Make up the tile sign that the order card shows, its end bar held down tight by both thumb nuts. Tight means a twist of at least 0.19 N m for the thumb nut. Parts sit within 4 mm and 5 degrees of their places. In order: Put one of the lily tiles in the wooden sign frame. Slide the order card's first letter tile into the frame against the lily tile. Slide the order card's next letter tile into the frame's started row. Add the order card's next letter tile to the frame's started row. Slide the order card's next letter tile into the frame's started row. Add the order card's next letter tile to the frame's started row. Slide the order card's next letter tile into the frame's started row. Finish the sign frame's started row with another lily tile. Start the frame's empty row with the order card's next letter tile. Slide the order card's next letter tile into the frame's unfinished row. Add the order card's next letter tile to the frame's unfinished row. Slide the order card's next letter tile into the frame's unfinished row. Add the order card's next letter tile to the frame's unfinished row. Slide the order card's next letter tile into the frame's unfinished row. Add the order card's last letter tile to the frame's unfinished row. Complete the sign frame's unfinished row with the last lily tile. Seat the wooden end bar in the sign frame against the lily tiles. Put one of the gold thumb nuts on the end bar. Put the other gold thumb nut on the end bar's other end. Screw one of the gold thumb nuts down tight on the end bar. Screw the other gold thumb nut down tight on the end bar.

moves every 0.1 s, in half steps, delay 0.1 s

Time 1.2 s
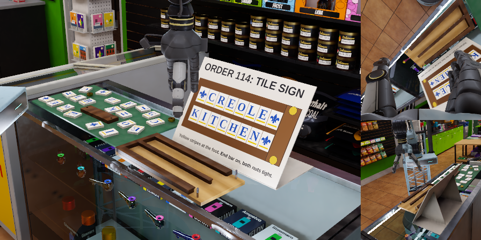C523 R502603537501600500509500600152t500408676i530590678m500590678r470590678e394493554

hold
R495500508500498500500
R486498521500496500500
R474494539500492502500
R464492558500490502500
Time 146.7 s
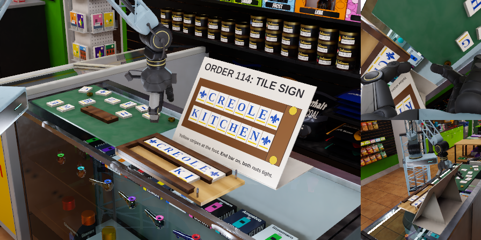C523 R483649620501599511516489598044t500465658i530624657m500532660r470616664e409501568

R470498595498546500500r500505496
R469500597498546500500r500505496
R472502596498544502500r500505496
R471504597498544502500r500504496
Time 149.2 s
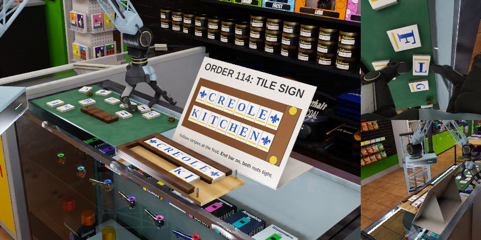C523 R467665673505600502587495550044t500465658i530624657m500532660r470618663e409509617

hold
Rm500495500r500503497
Rt500503500m500495500
Rt500499499m500498499
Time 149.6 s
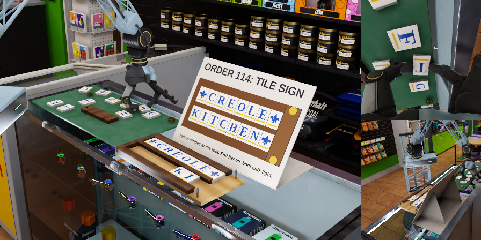C523 R467665673505600502587495550034t500471658i530624657m500528660r470624658e409509617

R500500500t500500499i500495505m500497498r500495504
Ri500493506r500493506
Rt500502499i500493506m500497499r500492506
Ri500494505r500492506
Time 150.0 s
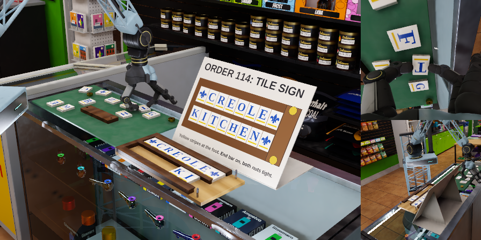C523 R467664673505600502587495550033t500470658i530619662m500526659r470619661e409509617

Ri500495504r500492506
Ri500497502r500493505
R500492500t500503499m500496499r500493505
R500478500i500497502r500494504
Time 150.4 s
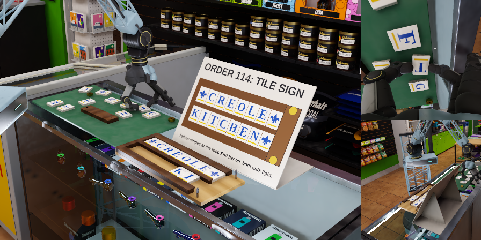C523 R467664673505600502587495550032t500471657i530614666m500526659r470610668e409509617

R503462494500498500500i500494504m500495499r500495503
R506452483500494500500i500493505r500496502
R512450463500484500500t500503499i500494504r500496502
R520454442502472500500i500495503r500495502
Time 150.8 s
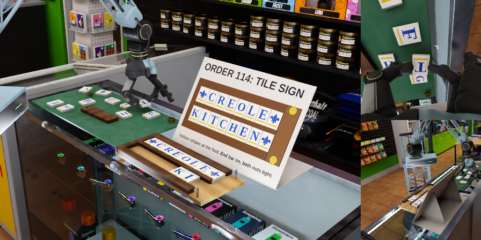C523 R467657671505600502585495552032t500471657i530608670m500526660r470604672e406506614

R529462421502462500500t500504499i500497501m500495498r500495502
R534472405502452500500
R535482397500448500500i500497502r500498501
R535488395500446500500i500494503m500494498
